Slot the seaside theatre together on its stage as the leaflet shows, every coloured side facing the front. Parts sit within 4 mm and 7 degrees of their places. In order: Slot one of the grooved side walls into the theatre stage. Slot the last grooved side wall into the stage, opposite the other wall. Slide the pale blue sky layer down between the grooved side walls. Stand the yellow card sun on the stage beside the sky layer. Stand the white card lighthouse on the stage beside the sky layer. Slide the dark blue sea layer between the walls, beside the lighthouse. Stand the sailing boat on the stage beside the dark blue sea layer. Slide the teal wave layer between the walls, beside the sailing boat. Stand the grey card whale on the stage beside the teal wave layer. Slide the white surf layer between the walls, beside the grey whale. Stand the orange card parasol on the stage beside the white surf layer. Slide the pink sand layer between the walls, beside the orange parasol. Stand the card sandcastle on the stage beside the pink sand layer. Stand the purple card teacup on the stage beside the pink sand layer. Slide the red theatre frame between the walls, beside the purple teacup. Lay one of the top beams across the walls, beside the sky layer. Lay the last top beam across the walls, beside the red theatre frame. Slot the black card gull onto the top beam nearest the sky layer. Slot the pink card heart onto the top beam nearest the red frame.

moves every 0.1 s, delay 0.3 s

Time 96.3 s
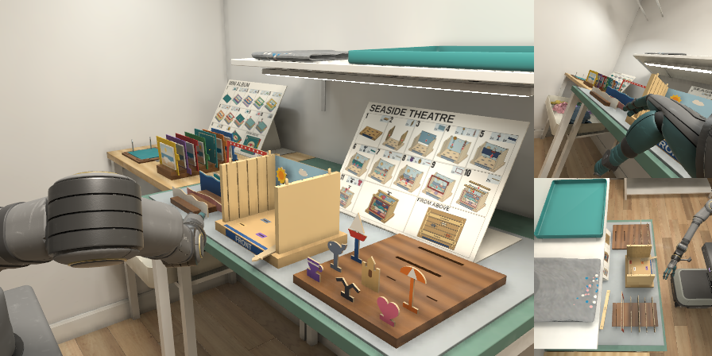C517 R455602476472572564531444576080t513489603i518589604m503590605e457544359

R515498489514510491500e501513497
R508499494
R503500499502502499500
R501500500
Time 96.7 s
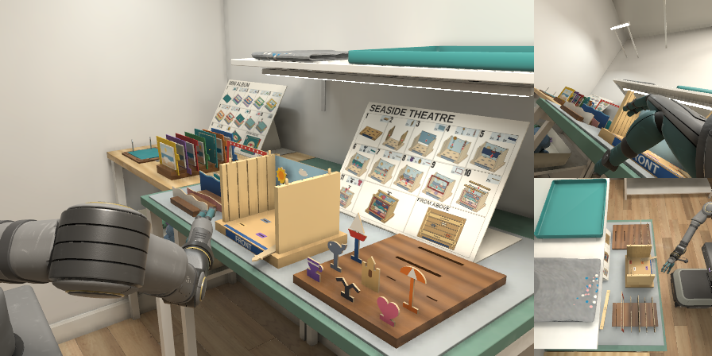C517 R464598473494549587526417549080t513489603i518589604m503590605e458551357

hold
hold
R501500500500501499500
R504500497503503498500
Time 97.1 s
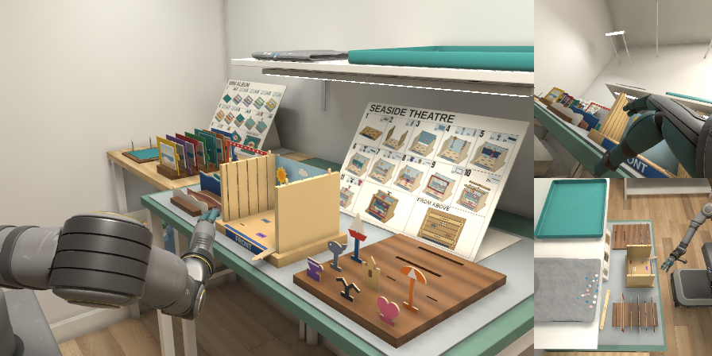C517 R467598472500544590525413543080t513489603i518589604m503590605e458553357

R511499490508508494500e501507500
R519500481513515489500e501513499
R523501474515521486500e501516499
R521502474513521487500e500518497
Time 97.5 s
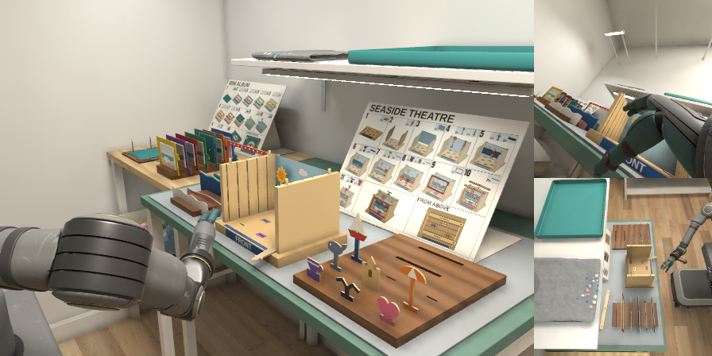C517 R467598471503542591524412540080t513489603i518589604m503590605e458553356

R514501481509515492500e500513499
Re500507499
hold
hold
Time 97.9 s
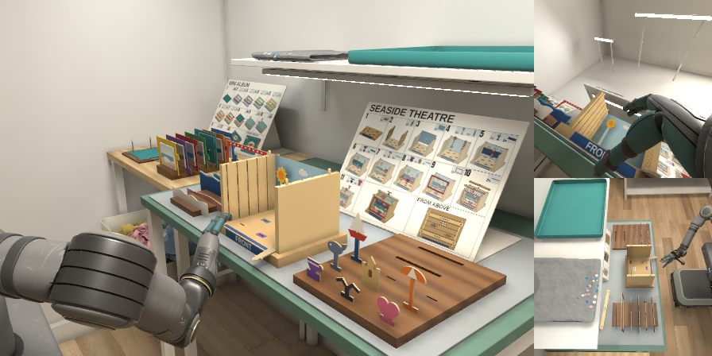C517 R475598463528525592517404521080t513489603i518589604m503590605e458558356

hold
R501500499500500499500
R503501494502504498500
R510503483505512494500e498513495
R516506468508523489500e497520493
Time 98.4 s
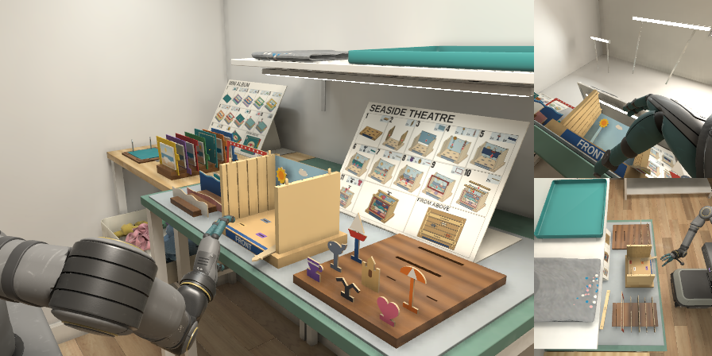C517 R476598461532522592516403518080t513489603i518589604m503590605e458560355

R518509458508530487500e496524493
R514509462506527489500e496521494
R508506476504517494500e497515496
R503503489502508497500e499507499
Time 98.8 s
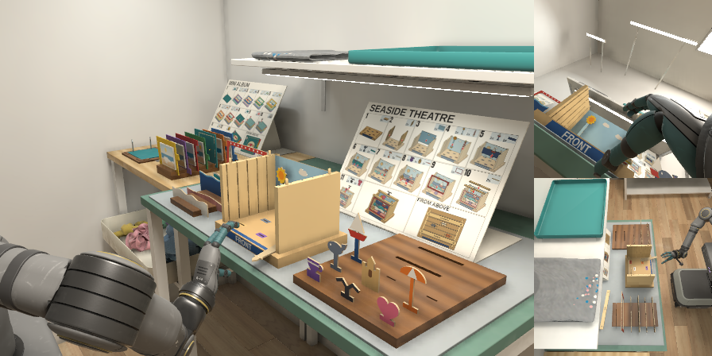C517 R480599454549513586510401510080t513489603i518589604m503590605e457563354

hold
R500500500
hold
hold
